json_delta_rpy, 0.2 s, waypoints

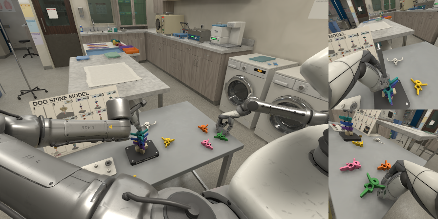R 560 -349 782, -18 30 -94, 86 51 0, 11, tips 15 31 135, 17 69 135, 7 47 80, -11 44 71. L 637 129 928, 4 -43 -90, -100 -10 0, 9, tips 16 -32 134, 17 -68 136, 7 -47 76, -11 -45 67. Base. Camera 21 287 1394, 77 -37 -51, -43 -90 0

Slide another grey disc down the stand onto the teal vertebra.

{"right": {"position": {"x": 0.1, "y": -0.1, "z": -0.4}, "rotation": {"roll": 0.0, "pitch": -0.1, "yaw": 0.0}, "thumb": {"thumb_x": 0.2, "thumb_y": 0.0, "thumb_z": 0.0}, "index": {"index_x": -0.2, "index_y": -0.1, "index_z": 0.0}, "middle": {"middle_x": -0.1, "middle_y": 0.0, "middle_z": -0.2}, "ring": {"ring_x": 0.0, "ring_y": 0.0, "ring_z": 0.1}}, "left": {"position": {"x": 0.1, "y": 0.2, "z": -19.7}, "rotation": {"roll": -0.1, "pitch": -0.1, "yaw": 0.1}, "grip": 0.00, "thumb": {"thumb_x": 0.3, "thumb_y": -4.0, "thumb_z": -0.8}, "index": {"index_x": 0.5, "index_y": 4.5, "index_z": -1.1}, "middle": {"middle_x": -0.1, "middle_y": 0.1, "middle_z": 0.5}, "ring": {"ring_x": 0.0, "ring_y": 0.4, "ring_z": 0.2}}, "base": {"forward": -0.2, "left": 0.0, "turn_left": 0.0}}
